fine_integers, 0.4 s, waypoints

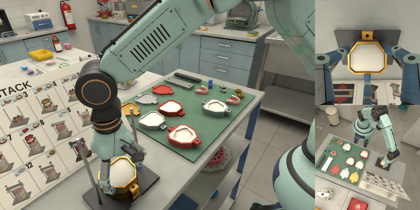R 360 423 69, 0 0 -100, 50 86 0, 82, tips 0 -49 147, 42 24 146, -43 24 146. Base. Camera 49 588 476, 59 -61 -53, -74 -67 -5
36017,42316,6873,-8194,-30301,9,8198,0,-4936,14656,4194,2370,14620,-4297,2444,14645,0,0,0

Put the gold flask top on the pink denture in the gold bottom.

36017,42316,6073,-8065,-30374,-34,6715,0,-2790,14265,906,1049,13720,-1005,786,13648,-17,-1,-1
